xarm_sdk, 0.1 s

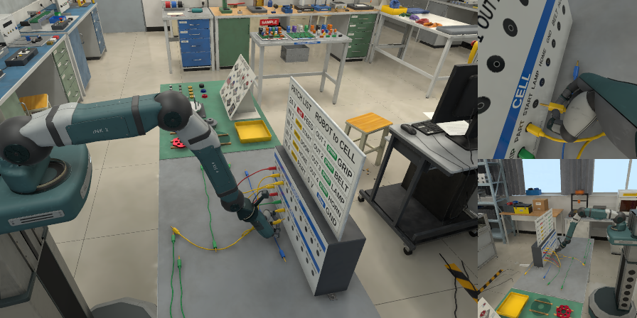R 719 -27 60, 75 48 -45, 5 -72 -69, 1, tips 17 35 106, 18 57 108, 7 45 63. Base. Camera 354 -718 889, 24 78 -58, 96 -29 1
arm.set_servo_cartesian([719.0, -27.2, 60.4, -123.0, -34.6, -37.1])
arm.set_gripper_position(13)
arm.move_thumb(17.3, 34.8, 106.4)
arm.move_index(18.4, 57.4, 108.2)
arm.move_middle(6.6, 45.1, 63.0)
base.move(0.0, 0.0, 0.0)

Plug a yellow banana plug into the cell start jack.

arm.set_servo_cartesian([722.4, -25.8, 60.9, -122.2, -33.7, -38.8])
arm.set_gripper_position(0)
arm.move_thumb(17.8, 46.8, 99.9)
arm.move_index(20.8, 44.8, 100.5)
arm.move_middle(6.6, 45.2, 63.1)
